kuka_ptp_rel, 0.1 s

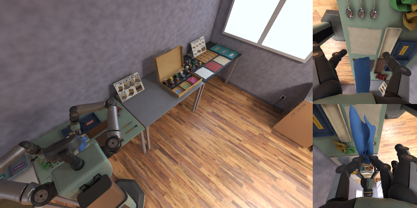R joints 104 34 -90 106 -72 20 -12, 506 -30 426, -1 38 -92, -100 -1 0, 0, tips 0 -7 145, 23 78 145, 0 6 148, -23 78 145. L joints 118 45 -125 111 -62 17 -27, 504 225 324, 0 -14 -99, 100 -1 0, 90, tips 0 55 145, 23 -102 129, 0 -53 147, -23 -103 129. Torso joints 895. Base. Camera -488 -176 1618, 50 -42 -76, -66 -76 -1

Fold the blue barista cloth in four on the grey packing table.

R: PTP_REL {A1 2.24, A2 0.92, A3 -1.16, A4 -0.34, A5 0.74, A6 2.27, A7 -0.48}
R: GRIP(0.3)
L: PTP_REL {A1 0.29, A2 0.06, A3 0.09, A4 0.07, A5 -0.21, A6 0.24, A7 0.03}
L: GRIP(90.4)
SET_torso({t1 -2.4})
